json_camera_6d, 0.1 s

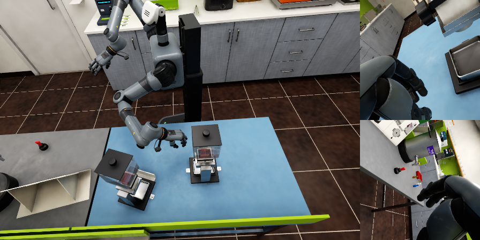R -516 -327 1182, -52 41 74, -51 54 -66, 86, tips 16 -4 124, 28 98 125, 6 98 124, -17 98 121. L -2 139 1004, 20 60 78, -93 37 -5, 18, tips 17 -30 123, 25 -64 125, 6 -64 124, -14 -64 121. Base. Camera 1707, -7 -62 -78
{"right": {"position": [-0.516, -0.327, 1.182], "rotation": [0.678, 0.731, 0.073, -0.515, 0.543, -0.663], "gripper": 0.086, "thumb": [0.016, -0.004, 0.124], "index": [0.028, 0.098, 0.125], "middle": [0.006, 0.098, 0.124], "ring": [-0.017, 0.098, 0.121]}, "left": {"position": [-0.002, 0.139, 1.004], "rotation": [0.319, 0.712, -0.626, -0.927, 0.371, -0.050], "gripper": 0.018, "thumb": [0.017, -0.030, 0.123], "index": [0.025, -0.064, 0.125], "middle": [0.006, -0.064, 0.124], "ring": [-0.014, -0.064, 0.121]}, "base": [0.000, 0.000, 0.000]}

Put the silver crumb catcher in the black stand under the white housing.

{"done": true}
